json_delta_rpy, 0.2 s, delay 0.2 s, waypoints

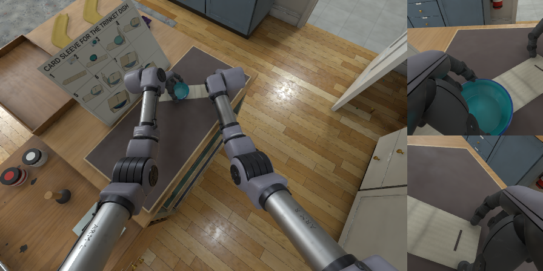R 712 -108 26, 0 17 -99, 99 -11 -2, 35, tips 15 13 122, 24 81 122, 5 45 63, -12 42 56, -28 39 51. L 699 61 48, -12 -41 -91, -98 20 5, 60, tips 15 5 125, 25 -95 126, 5 -45 63, -12 -43 55, -28 -40 51. Base. Camera 216 -5 727, 36 -3 -93, -9 -100 0

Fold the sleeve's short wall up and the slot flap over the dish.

{"right": {"position": {"x": 1.3, "y": 4.2, "z": -0.1}, "rotation": {"roll": 0.5, "pitch": -0.1, "yaw": 5.5}, "grip": 0.21, "thumb": {"thumb_x": 1.0, "thumb_y": 9.4, "thumb_z": -2.2}, "index": {"index_x": -1.0, "index_y": -12.5, "index_z": -2.1}, "middle": {"middle_x": 0.0, "middle_y": 0.0, "middle_z": 0.5}, "ring": {"ring_x": 0.2, "ring_y": -0.6, "ring_z": 0.3}, "little": {"little_x": 0.2, "little_y": 0.1, "little_z": -0.1}}, "left": {"position": {"x": -0.5, "y": 1.1, "z": -0.5}, "rotation": {"roll": 0.0, "pitch": 0.0, "yaw": -0.5}, "grip": 0.46, "thumb": {"thumb_x": 0.9, "thumb_y": -13.1, "thumb_z": 2.0}, "index": {"index_x": -1.0, "index_y": 11.7, "index_z": 1.1}, "middle": {"middle_x": 0.0, "middle_y": -0.1, "middle_z": 0.0}, "ring": {"ring_x": 0.2, "ring_y": 0.9, "ring_z": 0.8}, "little": {"little_x": 0.2, "little_y": -0.1, "little_z": -0.1}}, "base": {"forward": 0.1, "left": 0.4, "turn_left": 0.0}}
